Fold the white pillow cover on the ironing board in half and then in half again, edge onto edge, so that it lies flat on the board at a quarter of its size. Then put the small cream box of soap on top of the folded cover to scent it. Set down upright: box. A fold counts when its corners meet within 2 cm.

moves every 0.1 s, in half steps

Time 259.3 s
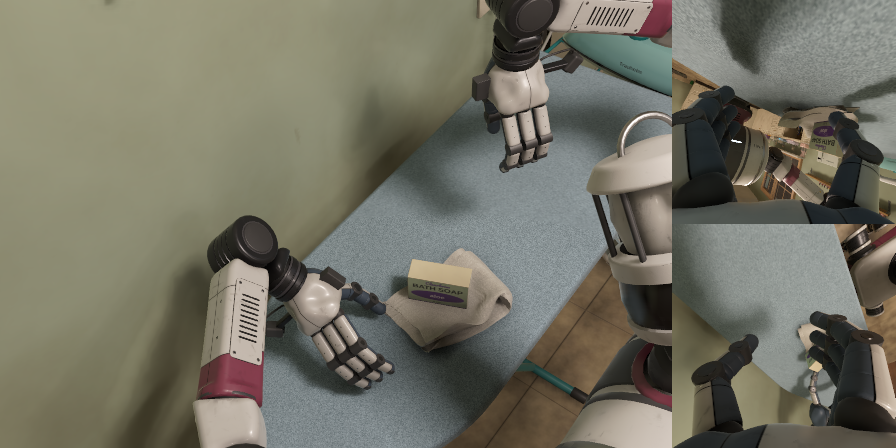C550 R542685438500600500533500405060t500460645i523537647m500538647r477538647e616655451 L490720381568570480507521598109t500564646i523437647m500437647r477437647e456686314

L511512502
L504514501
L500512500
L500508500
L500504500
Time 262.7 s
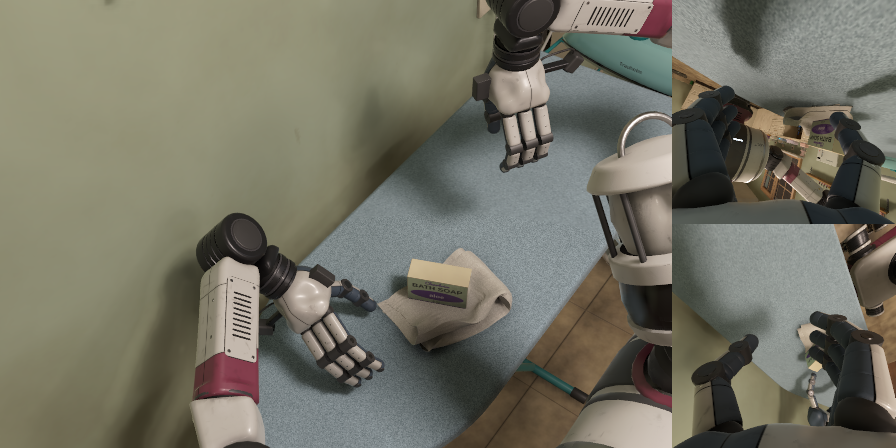C550 R542685438500600500533500405060t500460645i523537647m500538647r477538647e615656451 L486719382568570480507521598110t500565645i523437647m500437647r477437647e456686315

hold
hold
hold
hold
L508504515
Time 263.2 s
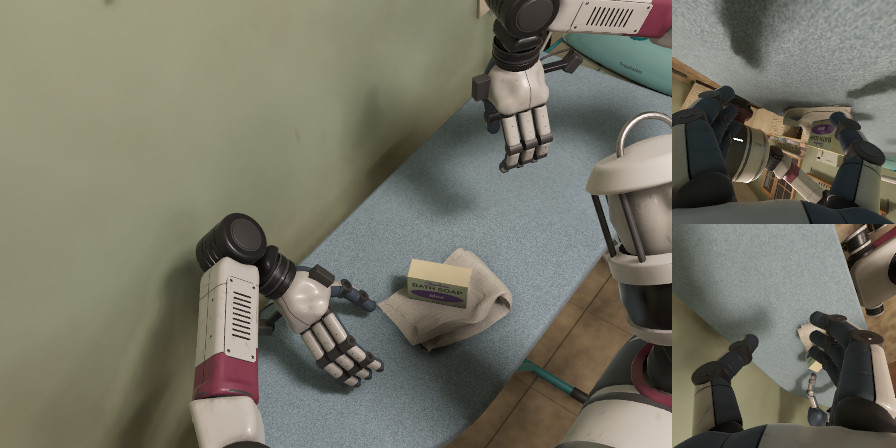C550 R542685438500600500533500405060t500460645i523537647m500538647r477538647e615656451 L486719382568570480507521598110t500565645i523437647m500437647r477437647e456686315

L515508527
L516514531
L514516523
L509514512
L505512503
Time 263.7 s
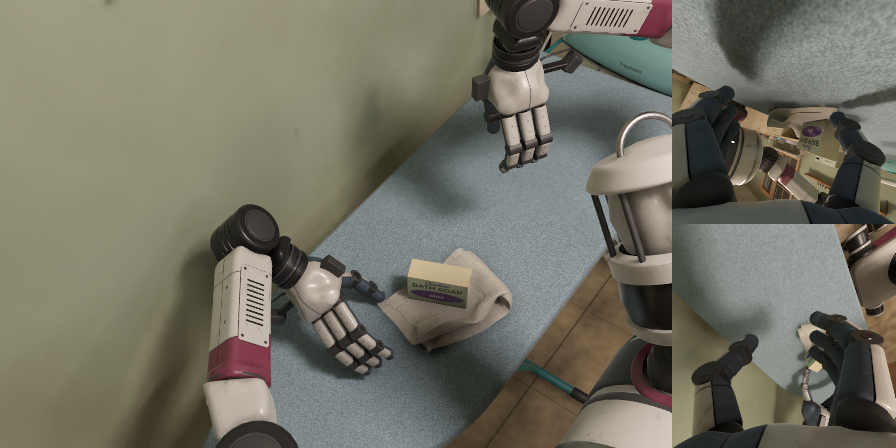C550 R542685438500600500533500405060t500460645i523537647m500538647r477538647e615656451 L489722388568570480507521598110t500565645i523437647m500437647r477437647e459687321

L500510498
L500508498
L500504500
L500502500
L500502498
L501502498
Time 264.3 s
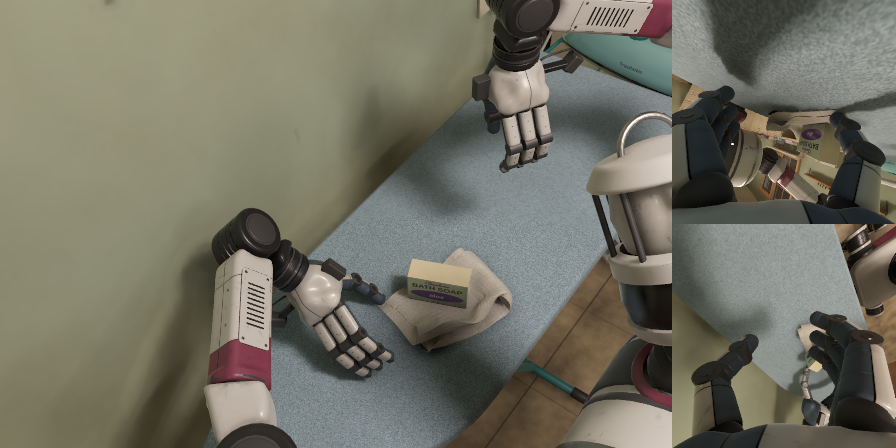C550 R542685438500600500533500405060t500460645i523537647m500538647r477538647e615656451 L489723387568570481507520598110t500565645i523437647m500437647r477437647e459688320

L501502496
L503502493
L504502493
L504502493t500498501
L503502493
